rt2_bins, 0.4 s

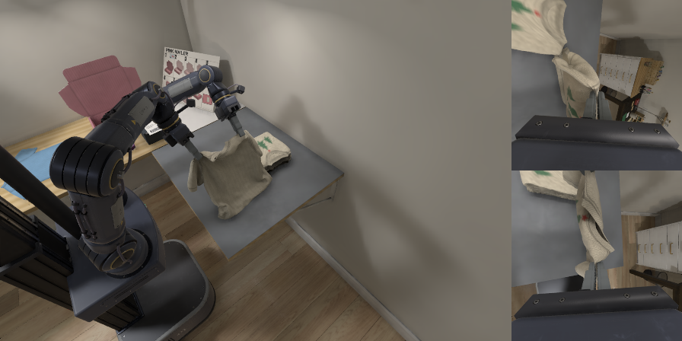R 403 -125 1050, 25 -35 -90, 0 -93 36, 3. L 578 -125 1046, -2 -71 -71, 0 -71 71, 3. Base. Camera 225 -729 1582, 38 57 -73, 79 -61 -7

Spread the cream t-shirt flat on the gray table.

0 127 173 89 119 132 126 252 129 174 89 140 130 125 255 128 128 128
